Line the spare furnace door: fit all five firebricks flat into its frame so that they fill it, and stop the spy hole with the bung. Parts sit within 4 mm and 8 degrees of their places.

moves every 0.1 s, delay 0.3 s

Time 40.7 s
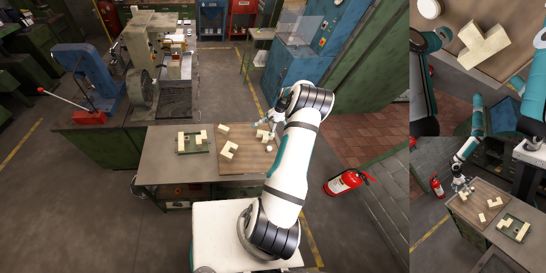C553 R612690415499600500527501596109t500437647i611464631m537551646r463551647l387463629e577574335

hold
hold
R499499499
R498499499
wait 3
R500501499
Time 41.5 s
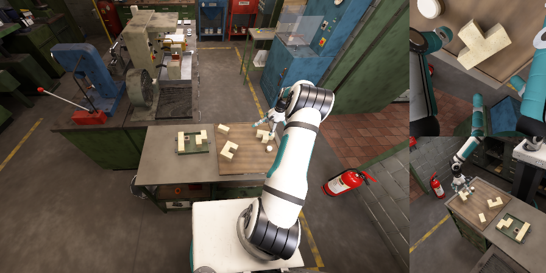C553 R611690415500600500526500596109t500437647i611464631m537551646r463551647l387463629e577574335

R500504499t500501500m500499500r500499500
R499508498
R498512498
R498515498
R499517498t500501500m499499500r501499500
R499518498501499499500t500503500i501500499m498498500r502498500l501500501
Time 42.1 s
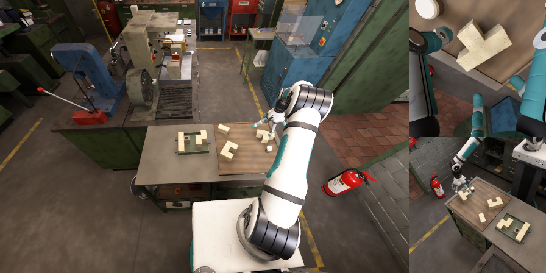C553 R611692415500600500526500596109t500438647i611464631m537550646r463551647l387463629e578575335

R499519498t500501500i502500498m499499500r500499500l500500499
R498519498i502499498
R499518499i503499497r500499500
R499516499r501500500l498499498
R500514499i501500498r501500500
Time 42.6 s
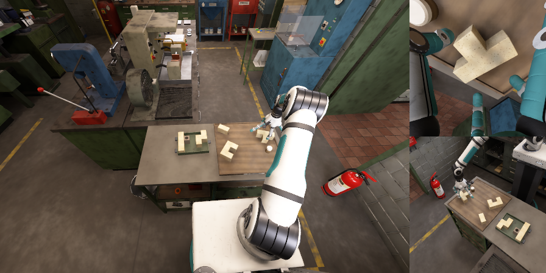C553 R610701414500600500526500597105t500440647i611464631m536549646r464549647l387463629e578579337

R500510498t500501500i502499498
R500506498l497499497
Rl497499497
Ri501500499
hold
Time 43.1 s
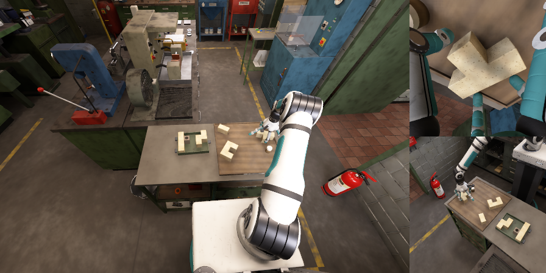C553 R610710414501600500526500597105t500439647i611464631m536549646r465549647l390464631e579585339

hold
Rt500503500m498497500r502497500l499500499
R500500499t500505500m497496500r503496500
Rt500505500m497496500
Rt500505500m497496500r503496500
Rt500505500m497496500r503496500
Rt500505500m497496500r503496500
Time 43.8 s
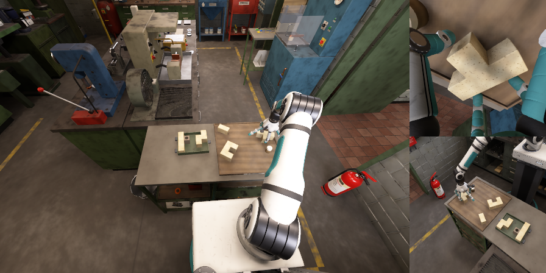C553 R610711414501600500526500597102t500442647i613464629m535548646r465548647l389464631e579585340

Rt500505500m497496500r503496500
Rt500505500m499500500r503496500
Rt500503500m498498500r501497500
Rt500509498i496501503m495493499r504493498l500500499
Rt500515496i494502505m492488497r508489497l503501503
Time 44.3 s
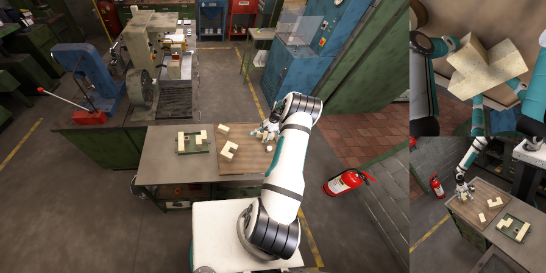C553 R610711414501600500526500597087t500450647i613464629m531542647r470542647l390464632e579585340

Rt500516496i494502505m492487497r509487497l506502505
Rt500517496i494502505m492487497r509487497l506502504
Ri494502505l505502504
Ri494502504r508487497l506502504
Ri494502504m493487497l506502504
Ri494502504l504501503
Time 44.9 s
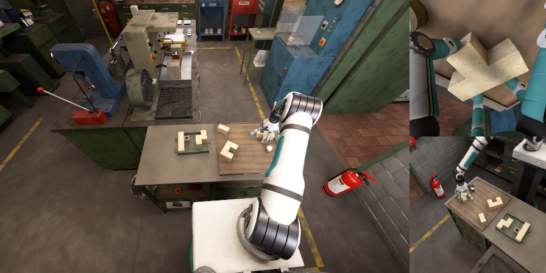C553 R610711414501600500526500597083t500452646i606466635m529541646r471541647l396466637e579585340

Ri493502504r507486497l504501502
Ri493502504
Ri494502503m493486497l501500500
Ri495502503l503501501
R499498499
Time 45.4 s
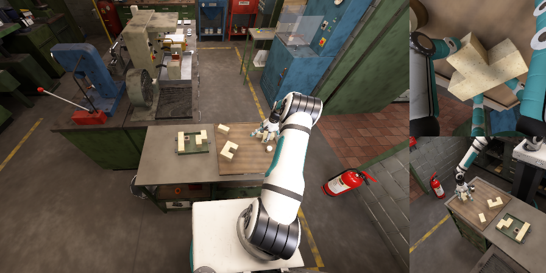C553 R610711414501600500526500597083t500452646i597469641m529541646r471541647l402468642e579585340

R499495499l504501502
R500489499l504501502
R500480499
R500472498
R499464499
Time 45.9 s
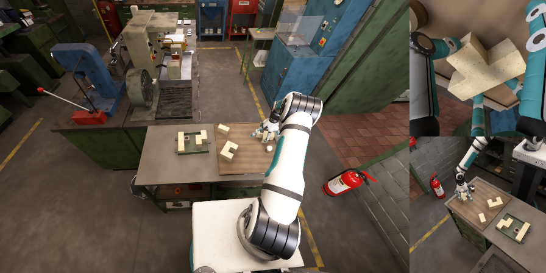C553 R610711414501600500526500597083t500452647i590471645m529541646r471541647l407470643e579585340

R497461500
R486467499
R474476499500499500500
R465487499500497500500m494486497r506486497
R462495500500497500500
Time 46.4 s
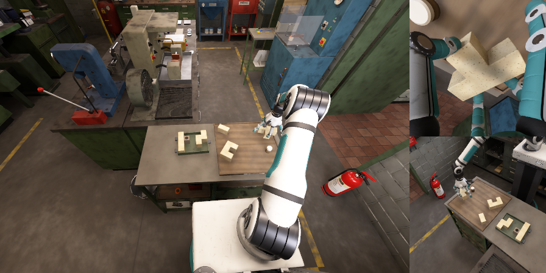C553 R610696414501600500526499597083t500451647i590471645m529541646r472541647l410471645e577575336

R461499500499497501500
R461499500500496501500
R461499499500496500500
R461498499500496500500
R461498499500496501500
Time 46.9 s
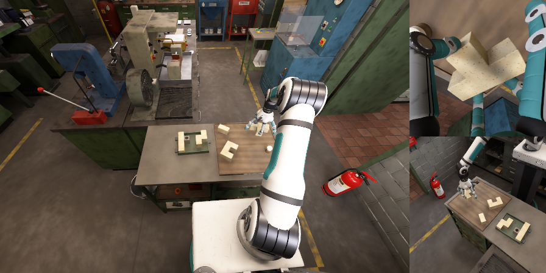C553 R592690414500600500522500598083t500451647i590471645m529540646r472541647l411471645e568568334

R461499499500496501500m495486497r505486497
R461499499500496500500
R462498500500496500500
R462498499500496501500
R462499498500497501500
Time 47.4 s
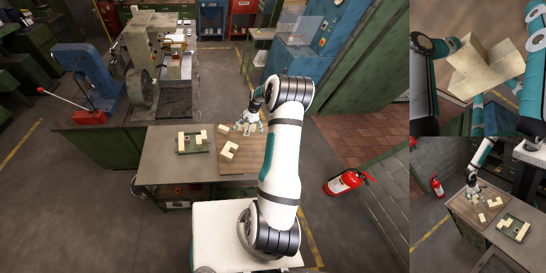C553 R571690414500600500514500599083t500451647i590471645m529540646r472540647l411471645e559565334

R462499499500497500500
R461498499500496500500
R461498499501496501500
R462499499501496501500
R462499499500496500500m496486497r504486497
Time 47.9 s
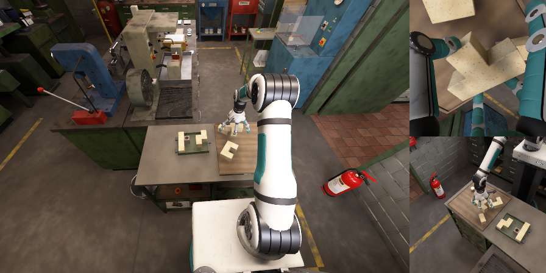C553 R550690414500600500508500600083t500451647i590471645m529540646r471540647l411471645e549564334

R462498499500496500500
R462498499500496501500
R463498498500496501500
R463498499500496500500
R462498500500497500500
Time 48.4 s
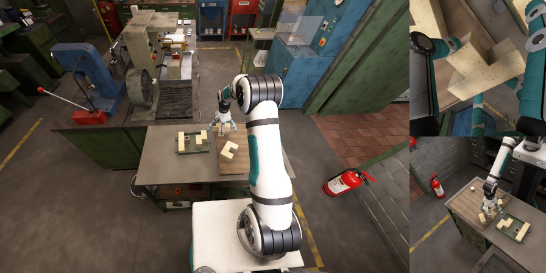C553 R529690414500600500500500600083t500451647i590471645m529540646r471540647l411471645e539565334

R462499500500497501500
R462499500500496501500
R463498499
R463499498501498500500
R463499498t500518495r503485497
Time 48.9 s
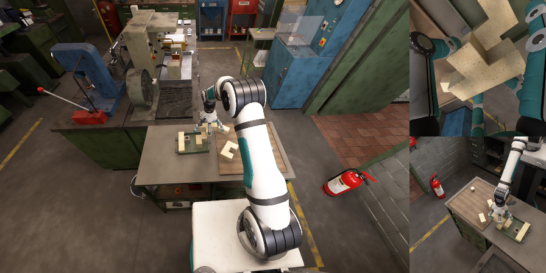C553 R508690415500600500493500600083t500451647i590471645m529540646r471540646l411471645e529568335

R464502498
R473509499
R483515499
R493514499
R499509499
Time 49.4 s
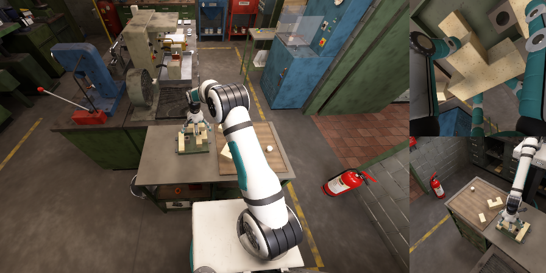C553 R488691414501600500490500599082t500451647i590471645m529540646r471540646l411471645e520573335

R501503499
R501500499
Rm497485497
hold
hold
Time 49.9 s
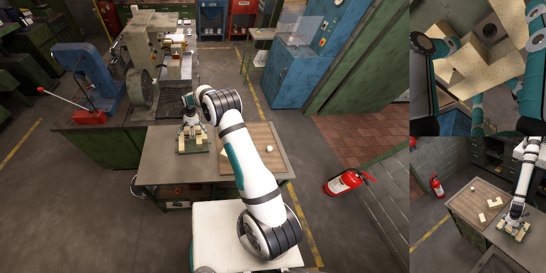C553 R483698414500600500490500599082t500451647i590471645m529540646r471540646l411471645e517578336

hold
hold
R503498499
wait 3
R501499499
R501501499501500500500
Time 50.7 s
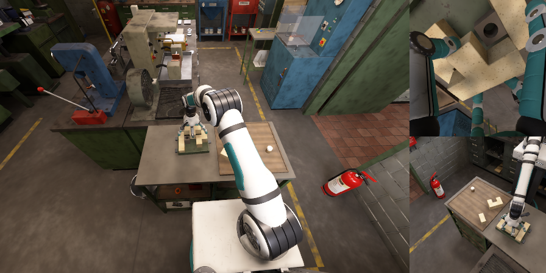C553 R483698415500600500490500599082t500451647i590471645m529540646r471540647l411471645e517578336

R500502499
R500503499
R501504500
R501504500
R501503499
R501504498
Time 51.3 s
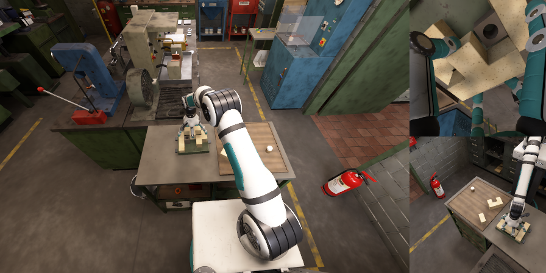C553 R483699415500600501490499599082t500451647i590471645m529540646r471540647l411471645e517579337

R502504498
R502504499
R501504499
R501504499
R501504499
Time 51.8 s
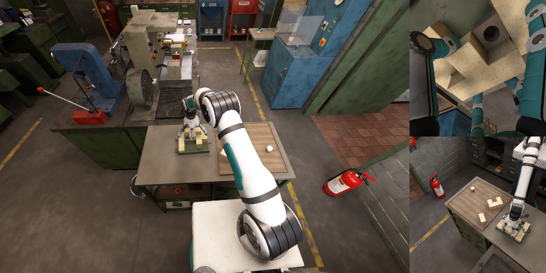C553 R483703415500600501490499599082t500451647i590471645m529540646r471540647l411471645e516580337

R501504499m498485497r502485497
R501504499
R501503499
R501502499
R501501499
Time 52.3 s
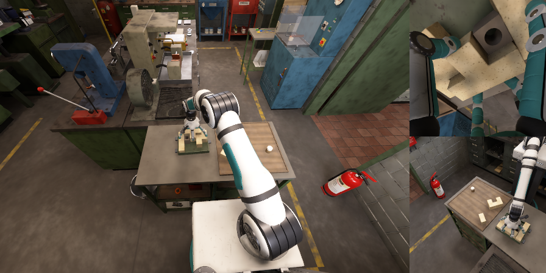C553 R483706415500600501490499599082t500451647i590471645m529540646r471540647l411471645e516582338

hold
hold
R501499499t500517496m496489498r504489498
Rt500508498m499494499r501494499
Rt500499500m501500500r499500500
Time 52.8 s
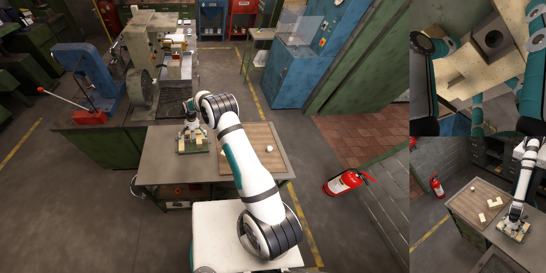C553 R483708415500600501490499599082t500451647i590471645m530539646r471539647l411471645e516584339

Rr499500500
Rm501501500r499501500
R501498499t500500499
Rt500498500m501502500r499502500
Rm501501500
Rt500499500r499501500
Rt500497500i503499499m502503500r497503500l497499499
Rt500495500i509497495m503505500r496505500l487496493
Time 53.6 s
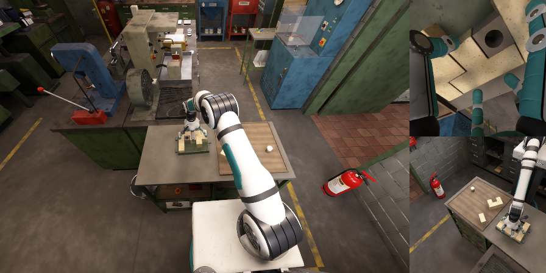C553 R483708415500600501490499599087t500448646i590471645m531541646r470541647l411471645e516584339

Ri519494487l484495490
Rt500497500i515495489l485495489
Ri511496491l489497491
Ri507497494l492498493
Ri505498496
hold
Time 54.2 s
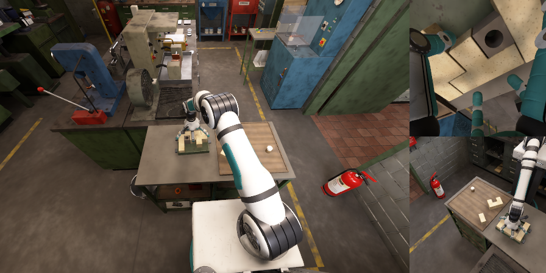C553 R483708415500600501490499599099t500442647i606466635m534546646r466546647l394465635e516584339

Ri501500499
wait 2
R501497499
R502494499
R501489499
R501485499500501500500l499500500
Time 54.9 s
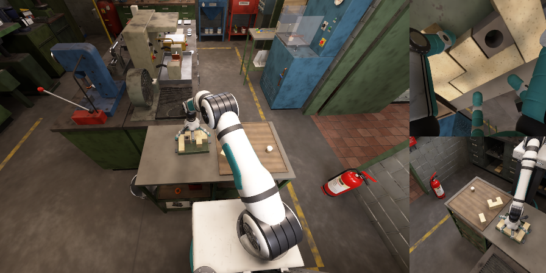C553 R483708415500600501490499599099t500442647i612464630m534546646r466547647l388464630e516584339

R501481499500507500500
R501477499500514500500
R504476497500518500500
R508477495500519500500
R513481493500519500500
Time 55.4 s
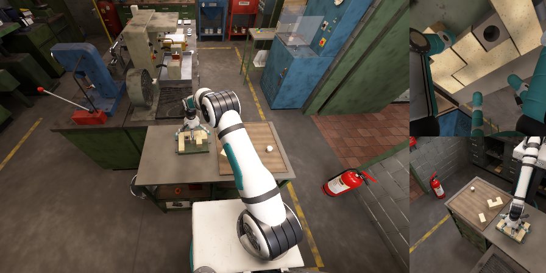C553 R483702415500600501494499600099t500442647i612463629m534546646r466547647l387464629e516580337

R517486491500519500500m500501500
R520490490500520500500t500499500m501501500r500501500
R522494489500520500500
R522497489500519500500t500498500m501502500r499502500
R523498489499519500500t500499500m500501500r500501500
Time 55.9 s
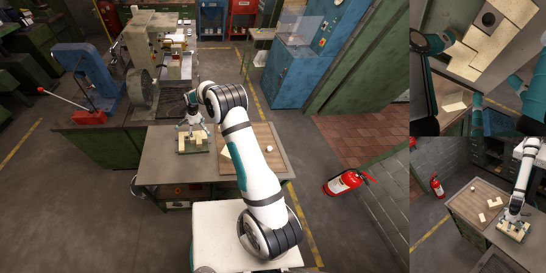C553 R488692412501600501529499596099t500442647i612463629m534546646r466547647l387464629e520571333

R523498489499519500500t500498500m501502500r498502500
R522499488500519500500t500499500m501501500r499500500
R522498488500519500500t500497500m502503500r498502500
R522498488500519500500t500499500m501501500r500501500
R522498489500519500500t500497500m502503500r498503500
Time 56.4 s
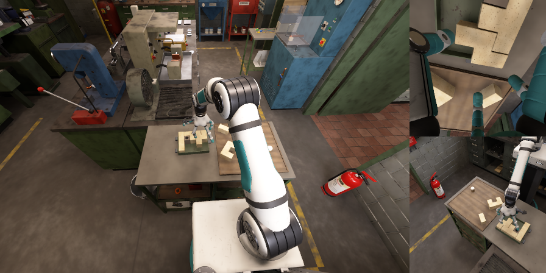C553 R499690407501600500561499579103t500440647i612463629m535548646r465548647l387464629e525564331

R522499489500519500500t500499500m500501500r500501500
R522499489500519500500t500497500m502503500r498503500
R523499489500520500500t500499500m501500500r500501500
R522499489500520500500t500497500m502503500r498503500
R522499489500519500500t500499500m501500500r499500500
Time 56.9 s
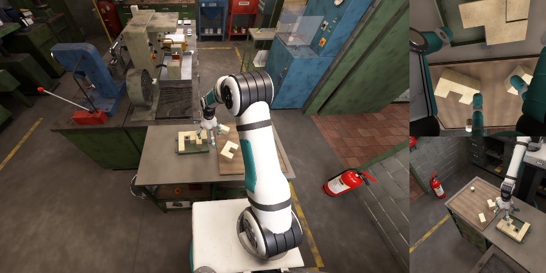C553 R509690402501600500584499555108t500438647i612463629m536550646r464550647l387464629e530559328

R522498489500519500500t500497500m502503500r498503500
R523498488500519500500t500501500m500501500r499500500
R523499488500519500500t500497500m502503500r498503500
R522499489500519500500t500499500m500500501r500501500
R522499488499519500500t500497500m502502500r498503500
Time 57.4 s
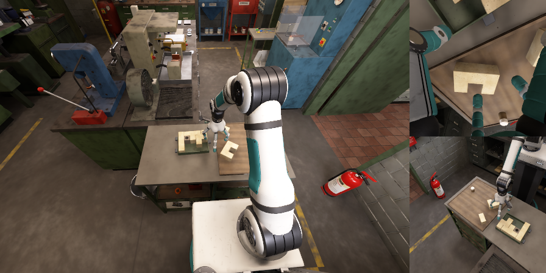C553 R522690396501600500598499517114t500435647i612463629m538552646r462552647l387464629e536555325

R522499488499519500500t500498500
R522499489500519500500
R522499489500519500500
R521499490500518500500
R518499491500516499500
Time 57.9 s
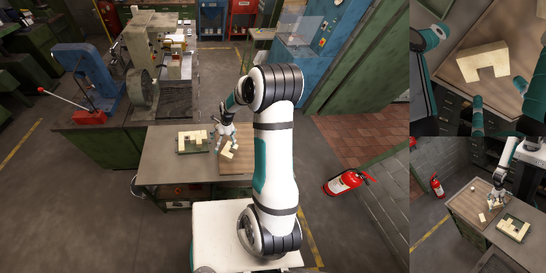C553 R534690390500600499598500481120t500432647i612463629m540555647r460555647l387464629e541551322

R513499492500511499500
R509499494500507500500
R505499497500504500500
hold
hold
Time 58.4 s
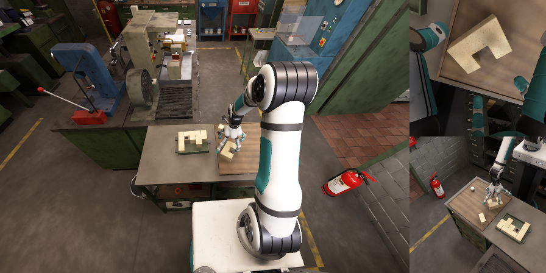C553 R542690385500600499589499454122t500431647i612463629m540555647r460556647l387464629e545549320

hold
R501499499
R501500499
R501502499
R501505499
R501509499
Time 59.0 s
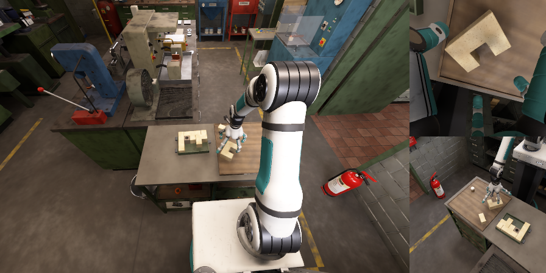C553 R544690384500600499586499449122t500431647i612463629m540555647r460556647l387464629e546549319

R501513499
R501516499501500501500
R501518499t500501500m499499500r501499500
R500519498
R500518499
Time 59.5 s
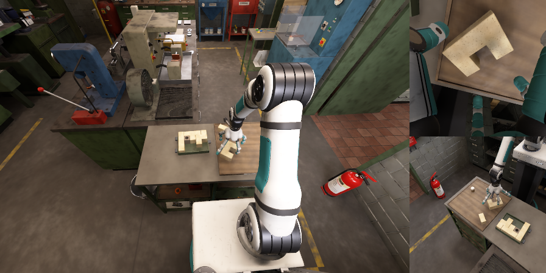C553 R544695384500600499586499450122t500431647i612463629m540555647r460556647l387464629e546551322

R501519499
R501518499
R501516498
R501512498
R501508499
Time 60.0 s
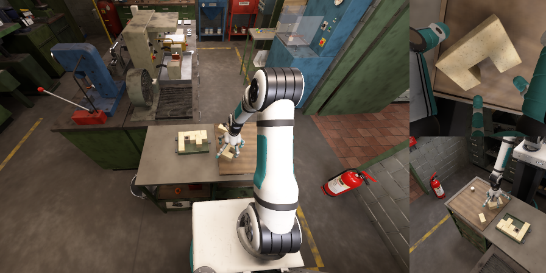C553 R544705384500600500586500449120t500432647i612463629m540555646r460555647l387464629e546557328

R501505500
hold
hold
R500499499
Rt500503500m497496500r502497500
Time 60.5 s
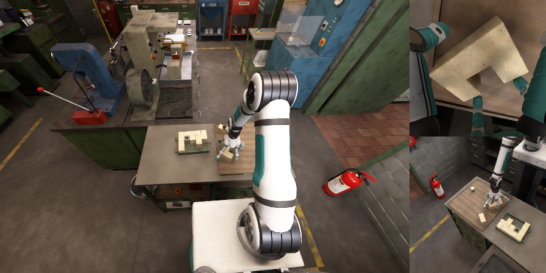C553 R544711384500600500586500449120t500432647i612463629m540555646r460555647l387464629e546561331

Rt500504500r503496500
R501499499t500504500m497496500
Rt500503500m497496500r503496500
Rm497496500r503496500
Rt500502500m497496500r503496500
Rt500503500m497496500r503496500
Rt500503500m497496500r503496500
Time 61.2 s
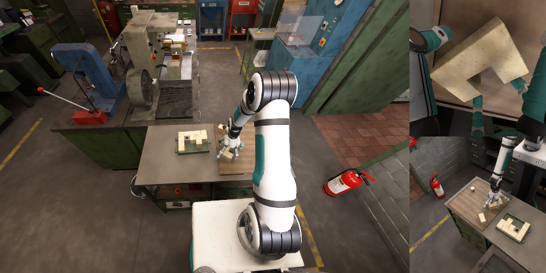C553 R544711384500600500586500449110t500437647i612463629m536550646r463551647l387464629e546561332

Rt500504500m497496500r503496500
Rt500505500m500500501r503496500
Rt500505500m500501500r499500500
Rt500505500m501501500r499501500
Rt500505500
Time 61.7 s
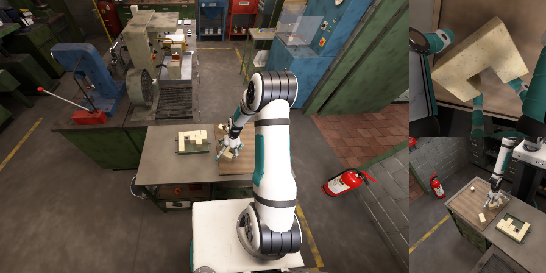C553 R544711384500600500586500449099t500441647i612463629m533546647r467546647l387464629e546561332

Rt500505500
Rt500505500
Rt500505500
Rt500505500
Rt500505500
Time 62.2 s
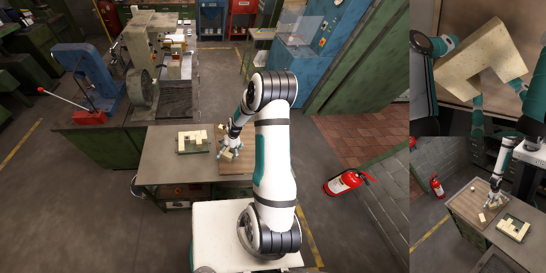C553 R544711384500600500586500449094t500448647i612463629m534546647r467546647l387464629e546561332

Rt500502500m499499500r501499500
Rt500511497i497501503m493491499r506491499l502500502
Rt500521493i494502505m488483497r512483497l505501505
Rt500526490i494502505m486480495r514479495l506502505
Ri494502505m488481495l506502505
Rt500527490i494502505m487480495r513479494l506502505
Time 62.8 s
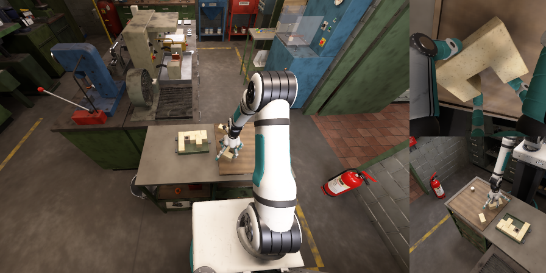C553 R544711384500600500586500449091t500454647i612464629m533546647r467546647l387464629e546561332

Ri494502504l506502505
Ri494502504l506502505
Ri494502504m488479495
Ri493502504
Ri493502504r512478495
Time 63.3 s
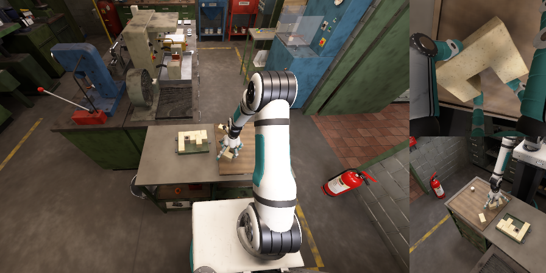C553 R544711384500600500586500449085t500455646i603467638m530544646r469544646l396466637e546561332

R501497499i494502503m489479495
R501495499i494502503
R501492499
R501488499
R501484499500497500500
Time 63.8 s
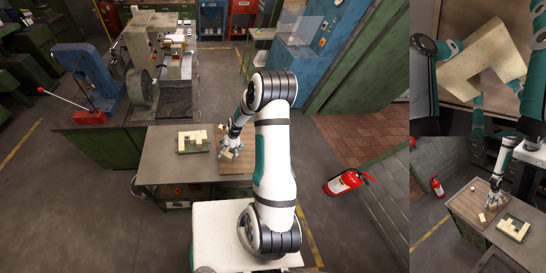C553 R544711384500600500586500449085t500455646i593470643m530544646r469544647l400468640e546561331

R501482499500494500500r511478495
R500481499500489500500
R500481499500485500500
R500480500500483500500m490478495r510477495
R499481500500482501500
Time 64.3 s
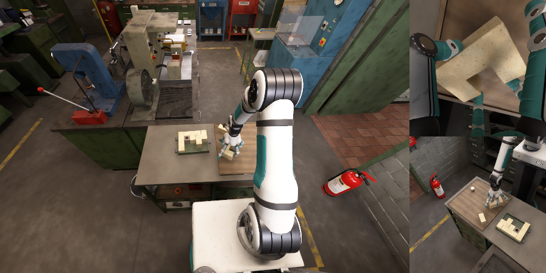C553 R544705384500600500588500453085t500455646i589471645m531544646r469544647l400468640e546557328

R495483500500482501500
R492485501500482500500
R489488502500482500500
R486491503500483500500
R485495503500483500500
